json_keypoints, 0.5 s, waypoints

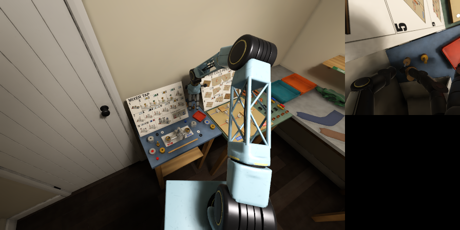R 888 58 98, 24 3 -97, -97 -9 -24, 28, tips 0 -27 176, 30 124 158, 0 24 178, -30 125 157. Base. Camera 18 204 906, 64 1 -77, 1 -100 0
{"arm": {"points": [858.8, 54.8, 214.3, 910.8, 60.3, 103.6, 864.7, 55.8, 92.1], "thumb": [0.0, -27.0, 176.1], "index": [30.3, 123.6, 158.1], "middle": [0.0, 24.0, 178.3], "ring": [-30.3, 124.8, 156.8]}, "base": [0.0, 0.0, 0.000]}

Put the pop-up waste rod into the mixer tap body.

{"arm": {"points": [857.6, 55.0, 206.0, 905.9, 59.9, 94.5, 867.8, 56.2, 84.8], "thumb": [0.0, -22.0, 176.1], "index": [30.3, 125.1, 157.4], "middle": [0.0, 19.5, 178.3], "ring": [-30.3, 125.2, 157.0]}}
